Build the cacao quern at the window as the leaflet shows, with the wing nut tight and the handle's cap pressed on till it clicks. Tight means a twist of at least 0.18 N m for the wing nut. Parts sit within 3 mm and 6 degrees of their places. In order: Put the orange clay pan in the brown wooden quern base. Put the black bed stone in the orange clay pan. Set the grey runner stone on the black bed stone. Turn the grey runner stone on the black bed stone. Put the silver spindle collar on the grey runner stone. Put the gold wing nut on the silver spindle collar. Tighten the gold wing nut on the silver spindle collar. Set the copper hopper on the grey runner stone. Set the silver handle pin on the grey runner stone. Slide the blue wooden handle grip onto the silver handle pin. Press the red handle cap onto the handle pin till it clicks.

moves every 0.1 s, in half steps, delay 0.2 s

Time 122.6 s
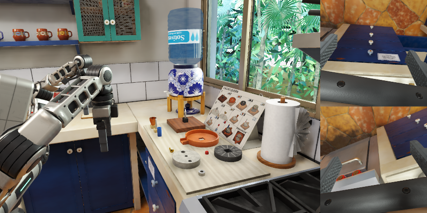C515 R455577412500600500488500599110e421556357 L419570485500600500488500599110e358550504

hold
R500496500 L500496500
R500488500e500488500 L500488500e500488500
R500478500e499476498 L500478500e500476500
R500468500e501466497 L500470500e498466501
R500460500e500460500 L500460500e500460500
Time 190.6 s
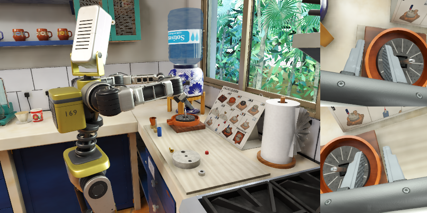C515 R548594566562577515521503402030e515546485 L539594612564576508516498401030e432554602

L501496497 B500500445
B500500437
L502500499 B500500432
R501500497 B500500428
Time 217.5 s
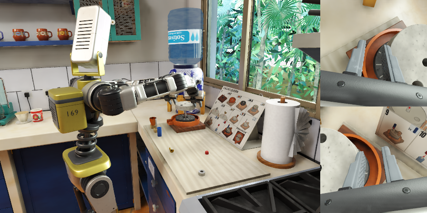C515 R561596582533577555589494454027e518543485 L523596602532576556589496455026e437563594

R465496519 L519490480
R465498519504492504500 L519492480
R467500519 L519494480497508490500
R467502519 L520496477
R467504519 L520498477
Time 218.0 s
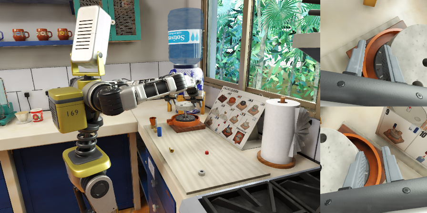C515 R561597582533577555589494455027e518543485 L523597602532576556589496455026e437563594

R465504519504494504500 L520498477
R465504519 L519496480
R466504521 L519496480
R466506521 L519498480
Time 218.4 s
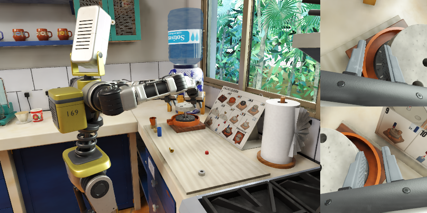C515 R561598581533577555589493455027e518543485 L523599601533576556589495455026e437564594

R466506521 L519498480
R465504519 L519496480
R465504519 L519496480
R465504519 L519498480
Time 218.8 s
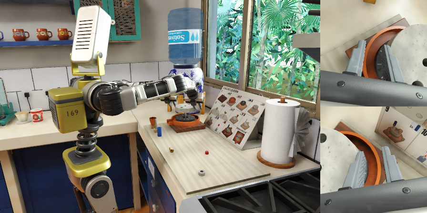C515 R561600582533577555589494455027e518544485 L523601602533576556589495455026e437565594

R466504521 L520498477
R466504521 L518498478
R465506519 L518496478
R465506519 L519496480
